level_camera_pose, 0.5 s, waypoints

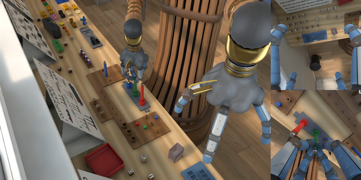R -20 888 944, 0 100 0, -46 0 89, 9, tips 0 -16 180, 11 7 177, -5 12 178, -15 2 179. L 204 540 405, 0 100 0, -89 0 45, 195, tips 0 110 179, 110 0 179, 0 -110 179, -110 0 179. Camera 1020, -1 72 70, 100 2 0
R495722486500600500454500589009t500500500i500500500m500500500r500500500 L551635351500600500411500545195t500500500i500500500m500500500r500500500

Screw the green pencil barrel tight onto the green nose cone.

R495722486500600500447500585016t500496500i505499500m503504500r497501500
